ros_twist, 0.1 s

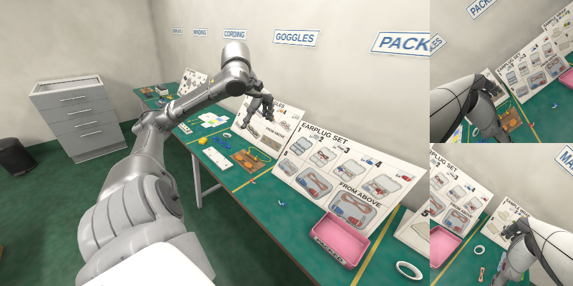R 599 -119 284, 0 0 -100, 100 0 0, 104, tips 9 -10 133, 25 112 135, 7 113 135, -11 113 131. L 525 424 356, 0 0 -100, -100 0 0, 104, tips 9 10 133, 25 -112 135, 6 -113 135, -11 -113 131. Base. Head 56 35. Camera 104 75 638, 45 67 -58, 83 -56 0

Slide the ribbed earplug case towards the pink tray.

right_twist: {linear: {x: 0.000, y: 0.000, z: 0.000}, angular: {x: 0.00, y: 0.00, z: 0.00}}
right_gripper: {position: 0.104}
right_thumb: {thumb_x: 0.000, thumb_y: 0.000, thumb_z: 0.000}
right_index: {index_x: 0.000, index_y: 0.000, index_z: 0.000}
right_middle: {middle_x: 0.000, middle_y: 0.000, middle_z: 0.000}
right_ring: {ring_x: 0.000, ring_y: 0.000, ring_z: 0.000}
left_twist: {linear: {x: 0.000, y: 0.000, z: 0.000}, angular: {x: 0.00, y: 0.00, z: 0.00}}
left_gripper: {position: 0.104}
left_thumb: {thumb_x: 0.000, thumb_y: 0.000, thumb_z: 0.000}
left_index: {index_x: 0.000, index_y: 0.000, index_z: 0.000}
left_middle: {middle_x: 0.000, middle_y: 0.000, middle_z: 0.000}
left_ring: {ring_x: 0.000, ring_y: 0.000, ring_z: 0.000}
cmd_vel: {linear: {x: -0.005, y: -0.005}, angular: {z: 0.09}}
head: {pan: 0.00, tilt: 0.00}
